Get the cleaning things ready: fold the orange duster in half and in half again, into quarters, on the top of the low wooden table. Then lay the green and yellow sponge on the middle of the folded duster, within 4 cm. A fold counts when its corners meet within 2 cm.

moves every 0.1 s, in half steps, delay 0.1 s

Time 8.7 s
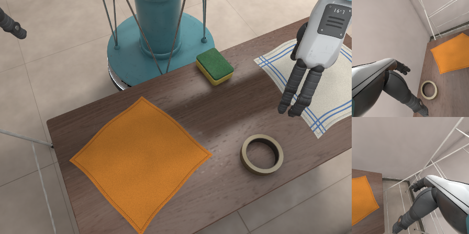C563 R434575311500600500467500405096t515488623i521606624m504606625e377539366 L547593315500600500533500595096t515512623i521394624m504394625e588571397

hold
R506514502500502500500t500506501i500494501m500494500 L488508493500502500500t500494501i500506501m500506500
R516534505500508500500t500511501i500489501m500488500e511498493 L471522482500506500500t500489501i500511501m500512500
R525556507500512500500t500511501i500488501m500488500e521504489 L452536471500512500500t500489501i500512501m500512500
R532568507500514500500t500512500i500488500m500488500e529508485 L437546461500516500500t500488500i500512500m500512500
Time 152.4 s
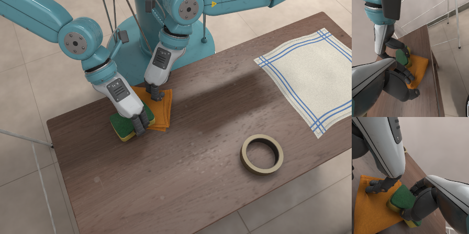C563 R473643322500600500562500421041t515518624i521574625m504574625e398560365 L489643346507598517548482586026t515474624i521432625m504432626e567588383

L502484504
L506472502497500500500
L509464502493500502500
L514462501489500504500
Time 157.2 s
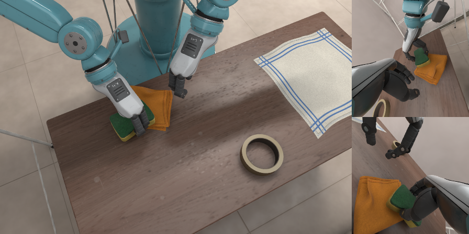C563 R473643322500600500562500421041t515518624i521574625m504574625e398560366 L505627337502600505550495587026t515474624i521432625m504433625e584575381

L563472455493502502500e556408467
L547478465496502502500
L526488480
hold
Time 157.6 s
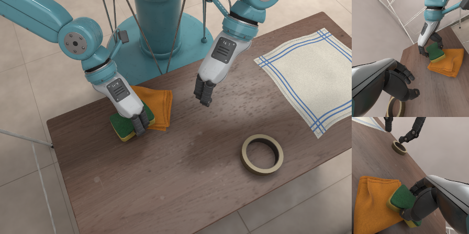C563 R473643322500600500562500421041t515518624i521574625m504574625e398560366 L517622329501600501551499586026t515474624i521432625m504433625e596556374

hold
hold
R500492500
R502484501
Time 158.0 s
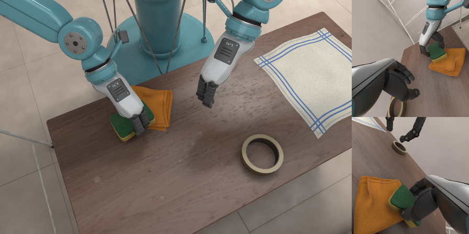C563 R473643322500600500562500421041t515518624i521574625m504574625e398560366 L517622328500600501551499586026t515474624i521432625m504433625e596554373

R504476505500510500500
R507472508500524500500
R509478512500532500500
R512490514500534500500
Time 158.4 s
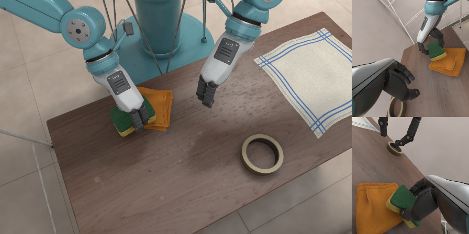C563 R474637323500600500553500415041t515518624i521574625m504574625e397560366 L517622328501600501551499586026t515474624i521432625m504433625e596554374

R515498517500534500500
R517500518500534500500
R517502518500532500500
R517504518499532502500e534518506
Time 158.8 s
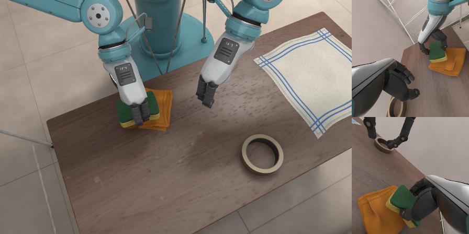C563 R477637327500600500530500405041t515518624i521574625m504574625e401565368 L517622328501600501551499586026t515474624i521432625m504433625e596554373

R513510515499528502500e532506497
R510514513500520500500e528496494
R505516509e516496495
R501514506e508498499
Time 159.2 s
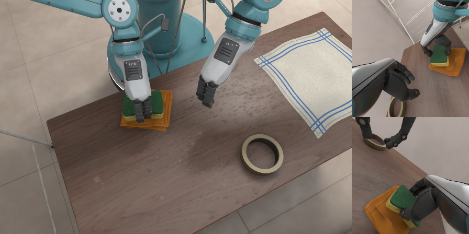C563 R479639329500600500513500401041t515518624i521574625m504574625e407567368 L517622328501600501551499586026t515474624i521432625m504433625e596554373

R499512504e506500499
R500510503e504500498
R500508503e504500498
R499506504e504498498
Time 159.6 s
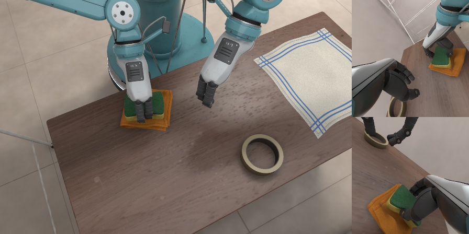C563 R479642330500600500513500401041t515518624i521574625m504574625e408567368 L517622328501600501551499586026t515474624i521432625m504433625e596554374

Re503498500
hold
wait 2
Rt500501500i500502500m500503500
Rt500489501i501513501m500513501
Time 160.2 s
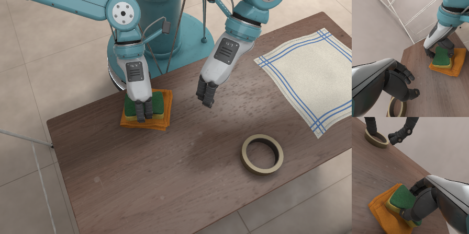C563 R479642331500600500513500401041t515518624i521574625m504574625e409567368 L517622328501600501551499586026t515474624i521432625m504433625e596554374

Rt500482500i501519500m500519500
Rt500483500i500517499m500517499
Rt500488499i500510499m500510499
Rt500495500i500503500m500503500
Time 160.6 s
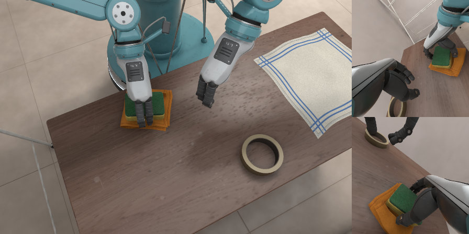C563 R479642331500600500513500401079t515500624i521594625m504594625e409567368 L517622328501600501551499586026t515474624i521432625m504433625e596554374

Rt500499500
Rt500501500
hold
R500502500
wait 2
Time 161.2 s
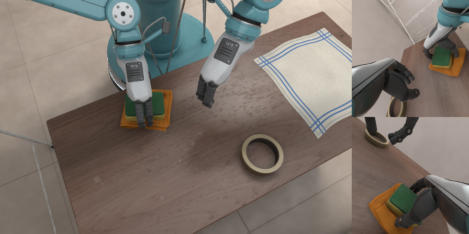C563 R479642331500600500513500401082t515498624i521595626m504595625e409567368 L517622328501600501551499586026t515474624i521432625m504433625e596554374

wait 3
R500496500
R500482500e496502499
R500466500e488502503
R494446501e476502504
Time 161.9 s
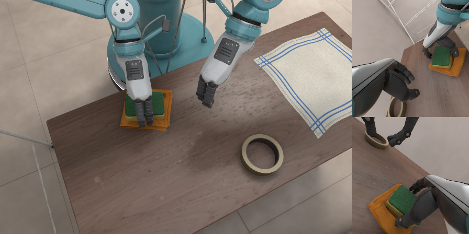C563 R479640331500600500513500401082t515498624i521595626m504595625e408567368 L517622328501600501551499586026t515474624i521432625m504433625e596554374

R483432502e466484494
R457442510500496500500
R432460516500492500500
R417476519502490501500
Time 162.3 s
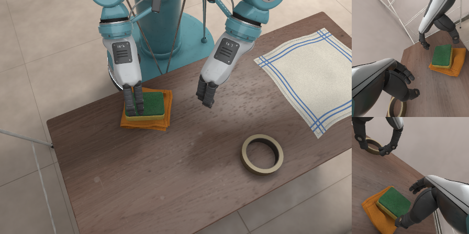C563 R473628332500600500515500401082t515498624i521595626m504595625e400564367 L517622328500600501551499586026t515474624i521432625m504433625e596554374

R413482518502490501500
R414484520500490500500
R418484520500490500500
R432486516502490501500
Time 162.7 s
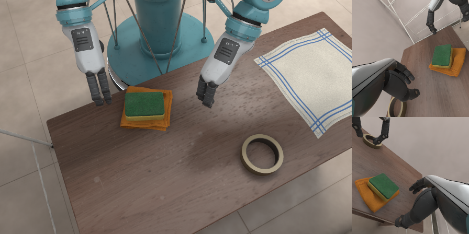C563 R455623336500600499522499402082t515498624i521595626m504595625e381558372 L517622328500600501551499586026t515474624i521432625m504433625e596554374

R449490511
R469494507
R489498501500498500500
hold
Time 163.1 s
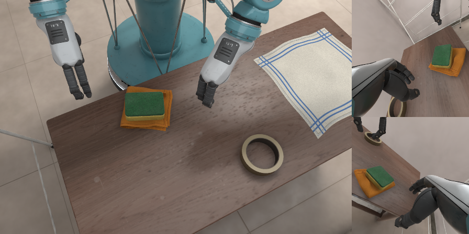C563 R446621339500600500526500403082t515498624i521595626m504595625e370553377 L517622328501600501551499586026t515474624i521432625m504433625e596554374

hold
hold
hold
hold
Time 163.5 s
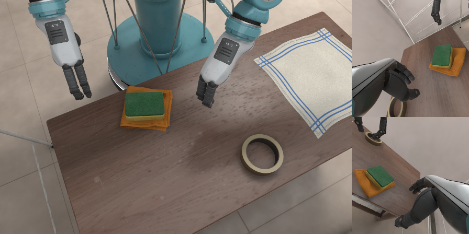C563 R446622338500600500526500404082t515498624i521595626m504595625e370552377 L517622328501600501551499586026t515474624i521432625m504433625e596554374

hold
hold
hold
hold
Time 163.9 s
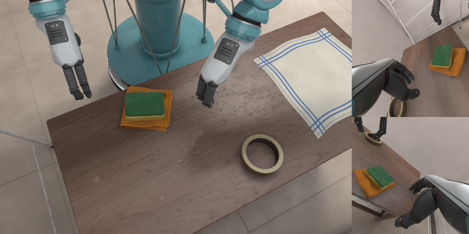C563 R446622338500600500526500404082t515498624i521595626m504595625e370552377 L517622328501600501551499586026t515474624i521432625m504433625e596554374

done
